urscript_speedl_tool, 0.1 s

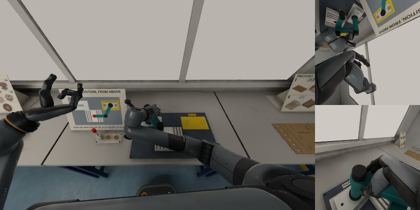R -46 530 396, -15 91 38, 87 -6 50, 46, tips 15 13 124, 26 76 125, 6 76 125, -15 75 121. L -305 221 289, 18 -53 83, -66 -69 -30, 36, tips 17 -10 124, 27 -82 125, 6 -44 75, -13 -40 67. Base. Head -4 49. Camera 687, 0 75 66, 100 0 0

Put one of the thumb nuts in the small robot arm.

speedl(in_tool([-0.040, 0.128, -0.090, 0.00, 0.00, 0.00]), a=5) # right
rq_move(172) # right
set_thumb([0.000, 0.000, 0.000]) # right
set_index([0.000, 0.000, 0.000]) # right
set_middle([0.000, 0.000, 0.000]) # right
set_ring([0.000, 0.000, 0.000]) # right
speedl(in_tool([0.059, -0.050, -0.068, -0.14, 0.81, -1.49]), a=5) # left
rq_move(158) # left
set_thumb([0.000, 0.000, 0.000]) # left
set_index([0.000, 0.000, 0.000]) # left
set_middle([0.000, 0.000, 0.000]) # left
set_ring([0.000, 0.000, 0.000]) # left
set_base([0.000, 0.000, 0.00])
set_head([0.00, 0.00])
